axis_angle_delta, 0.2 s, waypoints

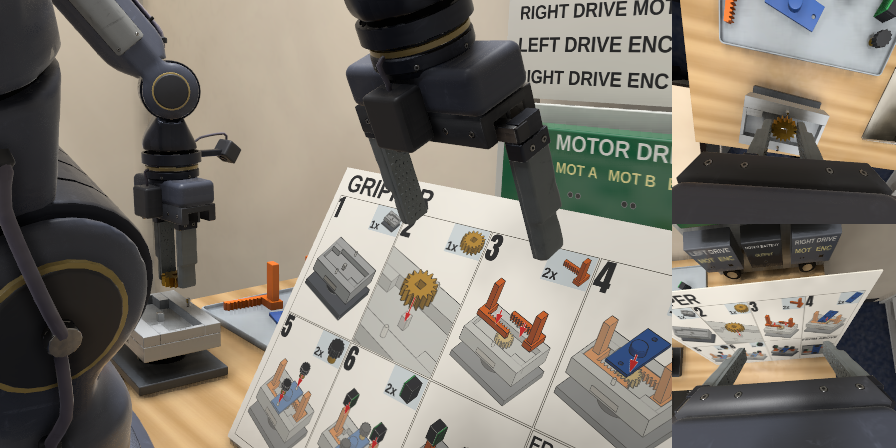R 352 -240 272, 42 0 -91, -1 -100 0, 110. L 364 240 115, 1 -1 -100, 8 -100 1, 35. Base. Camera -29 -571 379, 61 76 -22, 79 -62 1

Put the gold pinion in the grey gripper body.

right position: 0.0 0.0 0.0
left position: -0.6 0.0 -0.2; rotation: 0.19 0.92 -0.34 0.2; gripper: 0.0
base: 0.0 0.0 0.0
